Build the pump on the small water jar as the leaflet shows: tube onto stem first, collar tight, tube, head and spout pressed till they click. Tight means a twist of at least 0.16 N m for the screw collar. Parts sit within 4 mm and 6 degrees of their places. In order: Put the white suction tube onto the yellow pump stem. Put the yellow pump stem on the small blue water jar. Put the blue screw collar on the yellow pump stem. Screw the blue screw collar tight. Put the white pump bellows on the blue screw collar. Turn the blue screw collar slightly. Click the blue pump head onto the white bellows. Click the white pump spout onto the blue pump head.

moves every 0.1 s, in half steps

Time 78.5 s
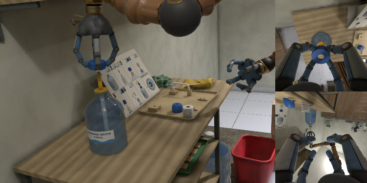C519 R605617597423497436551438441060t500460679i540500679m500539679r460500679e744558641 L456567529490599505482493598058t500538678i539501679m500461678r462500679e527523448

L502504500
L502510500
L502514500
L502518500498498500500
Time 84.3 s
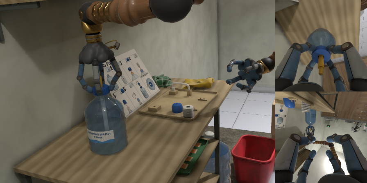C519 R605617597423497436551438441060t500460679i540500679m500539679r460500679e744558641 L456593529500600500600500501058t500538678i539500679m499461678r461500679e522514448

hold
L502504499500516500500
L502504499500532500500
L502504499500546500500e494486501
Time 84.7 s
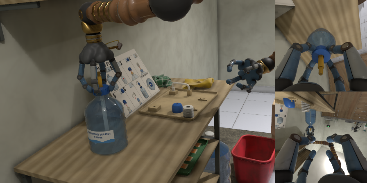C519 R605617597423497436551438441060t500460679i540500679m500539679r460500679e744558641 L456593529500600500599500485058t500538678i539500679m499461678r461500679e522513448

L502504499500558500500
L502504499500562500500
L502504499500562498500e494484501
L502504499500564498500
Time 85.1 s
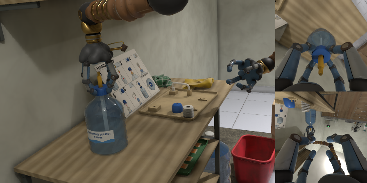C519 R605617597423497436551438441060t500460679i540500679m500539679r460500679e744558641 L456593529500600500581500441058t500538678i539500679m500461678r461500679e520509448

L502504499500564500500
L502504499500562500500i478501490r522499491e496484499
L502504499500562500500
L504504499500562500500
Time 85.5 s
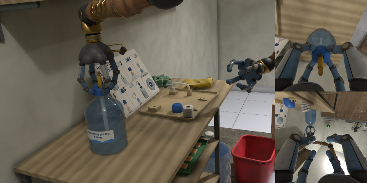C519 R605617597423497436551438441060t500460679i540500679m500539679r460500679e744558641 L456593529500600500544500410058t500538678i539501678m500461678r461500679e519506448

L504502501500562500500
L504502501500562498500e493484504
L504502499500564498500
L504502501500564500500
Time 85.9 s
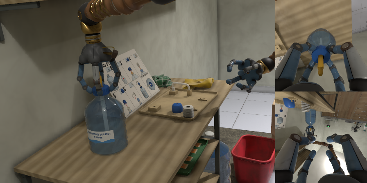C519 R605617597423497436551438441060t500460679i540500679m500539679r460500679e744558641 L456593529500600500497500400058t500538678i539501678m500461678r461500679e518502447

L504502501500560500500
L504504501500550500500e495490505
L504506501500544500500
L504506501500550500500
